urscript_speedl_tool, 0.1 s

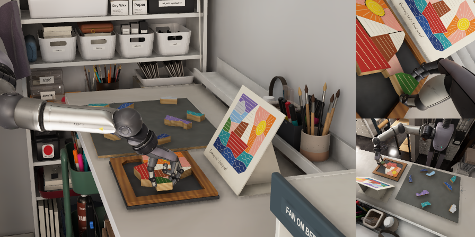R -36 627 1350, 0 100 -1, 92 1 40, 34, tips 13 16 104, 20 61 105, 5 63 105, -9 37 47. Base. Camera 675, 0 32 95, 100 0 0

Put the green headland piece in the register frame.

speedl(in_tool([-0.001, 0.000, 0.029, 0.00, 0.00, 0.00]), a=5)
rq_move(196)
set_thumb([0.000, 0.000, 0.000])
set_index([0.000, 0.000, 0.000])
set_middle([0.000, 0.000, 0.000])
set_ring([0.000, 0.000, 0.000])
set_base([0.000, 0.000, 0.00])
